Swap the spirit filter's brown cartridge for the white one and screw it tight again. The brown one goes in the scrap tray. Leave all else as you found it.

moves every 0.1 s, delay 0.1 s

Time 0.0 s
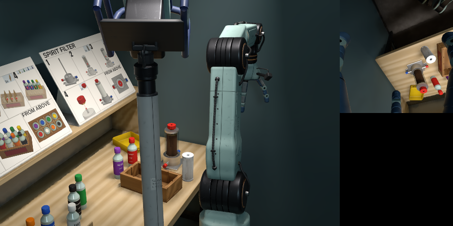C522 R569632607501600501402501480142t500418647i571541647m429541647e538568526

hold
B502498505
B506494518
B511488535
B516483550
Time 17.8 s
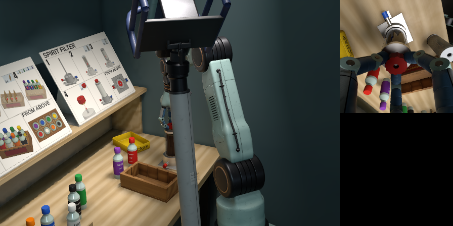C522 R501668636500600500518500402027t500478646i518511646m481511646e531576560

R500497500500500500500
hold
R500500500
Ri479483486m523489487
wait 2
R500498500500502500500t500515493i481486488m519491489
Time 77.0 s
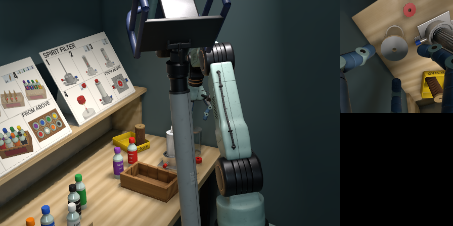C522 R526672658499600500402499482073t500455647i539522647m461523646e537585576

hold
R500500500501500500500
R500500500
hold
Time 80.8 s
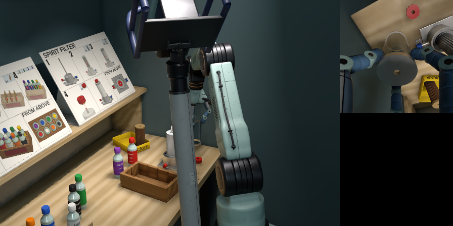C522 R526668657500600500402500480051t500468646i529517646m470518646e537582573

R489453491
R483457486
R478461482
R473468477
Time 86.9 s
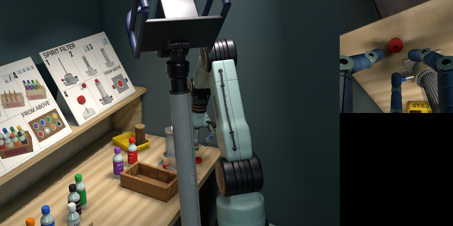C522 R529695638499600500404499472044t500469646i526515645m475515645e537580570

R500509499i502501501m498501501
Rt500499500
hold
hold
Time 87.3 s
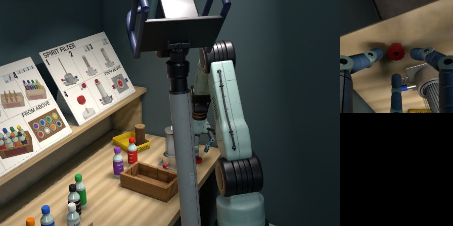C522 R529699638500600500404500472050t500467647i529517647m471517647e537581571

R500506501
R500514501
R500519501
R500520500
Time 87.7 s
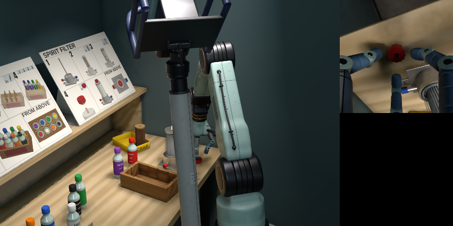C522 R529703638500600500404500472050t500467647i529517647m471517647e536583574

R500516500
R500513500
R500507500
hold
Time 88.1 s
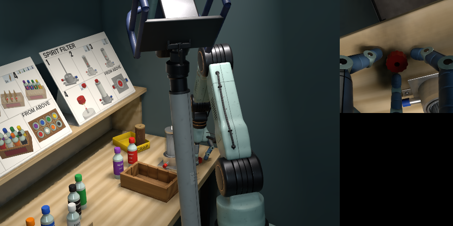C522 R529709638500600500404500472050t500467647i529517647m471517647e536586577

hold
Rt500505500i495497500m504497500
hold
Rt500505500m505497500
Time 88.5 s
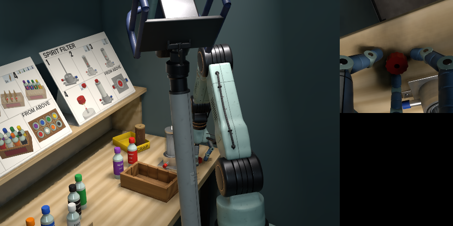C522 R529709638500600500404500472044t500470647i526515647m474515647e536585577

Rt500505500i495497500m505498500
Rt500505500i495497500m505498500
Rt500505500m505497500
Rt500505500i495497500m505497500
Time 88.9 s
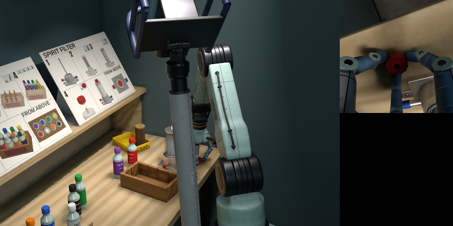C522 R529709638500600500404500472032t500476647i521512647m479512647e536585577

Rt500501500i499499500m501499500
Rt500506497i491495496m508495496
Rt500512494i484491491m516491491
Rt500516492i479488488m521488488
Rm520489489
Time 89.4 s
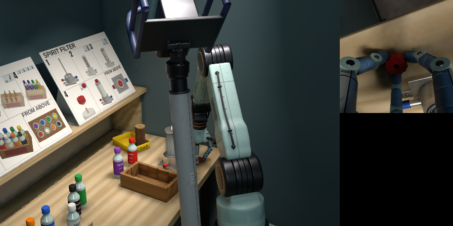C522 R529709638500600500404500472028t500478646i519511646m481511646e536585577

hold
hold
R500492500500499500500
R500482500500497500500
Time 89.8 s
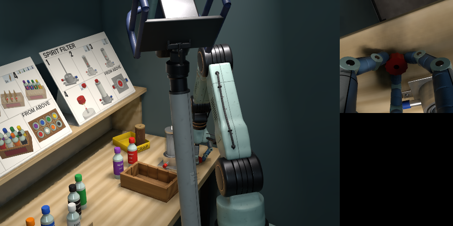C522 R529709638500600500404500471028t500478646i519511646m481511646e536585576

R500470500500487500500
R499461500500477500500
R498454500500470500500
R496451500500467500500
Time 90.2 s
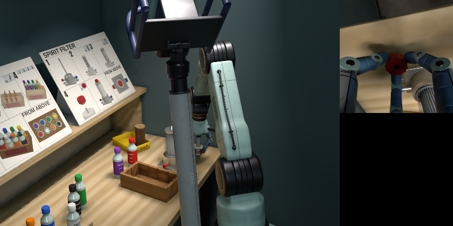C522 R529694638500600500414500448028t500478646i519511646m481511646e537579568

R493451500500467500500
R490452500499467500500
R485455500499468500500t500514494i482487490m520490489
R480461499500470500500
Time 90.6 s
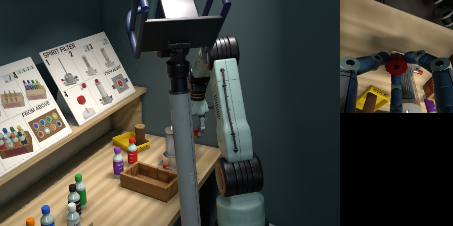C522 R525673638500600500451500413028t500478646i518511646m481511646e538574559

R474473498500473500500
R470485498499476500500
R465494498499476501500
R463499498500475501500
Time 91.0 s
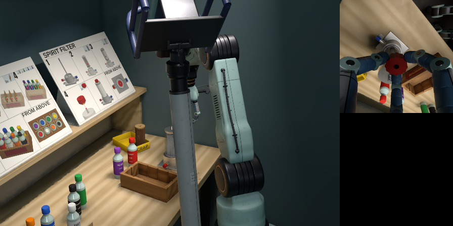C522 R513662637501600500489500401028t500478646i519510646m481511646e535574558

R470500498500480500500
R479500499500487500500
R490500500500493501500
R497500500
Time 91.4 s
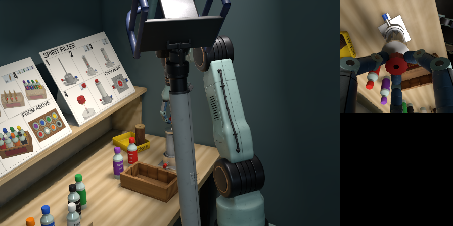C522 R501662636501600500516500401028t500478646i519510646m481511646e532575559

hold
hold
R500503499
R499506498
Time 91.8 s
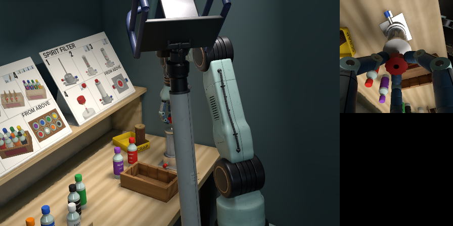C522 R501662636500600500517500401028t500478646i519510646m481511646e532575559

R499508498
R500508499i481489489m519490490
R500508500
R500507500
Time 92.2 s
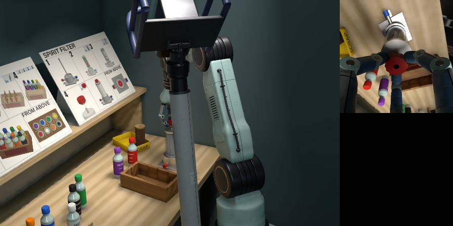C522 R501666635500600500517500401028t500478646i519511646m481511646e532575559

R500507500
R500505500
hold
hold
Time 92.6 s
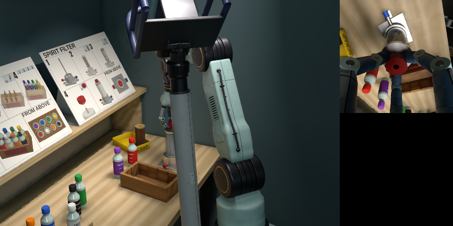C522 R501668636500600500517500401027t500478646i519511646m481511646e531576560

R499502500500522500500t500519491i477486486m523487486
R499502500500544500500t500520490i475486485m524486485
R499502500499551500500
R499502501499552500500
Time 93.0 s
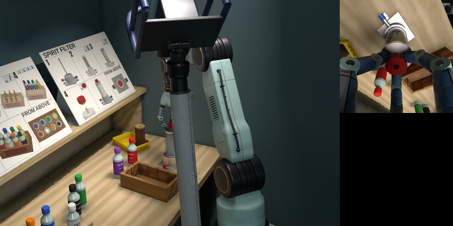C522 R501668636500600501475500403027t500478646i519510646m482511645e531576560

R499502501500551499500
R499502501500552499500
R499502501500551500500
R500502502500551500500
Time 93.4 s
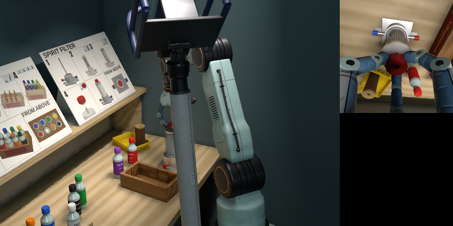C522 R501668636500600500415500448027t500478645i519510646m482511645e531576560

R500502502500552500500
R500502502500552500500
R501502502500552500500
R501502502500552500500
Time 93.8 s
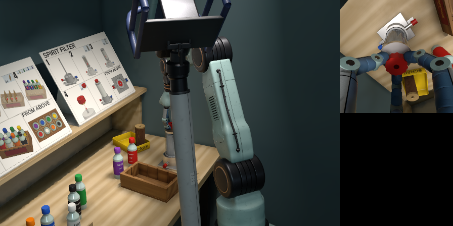C522 R501668636500600500403500524027t500478645i519510646m482511645e531576560

R501502502500551499500
R501502502500552499500
R501502501500553500500
R502502501500552500500
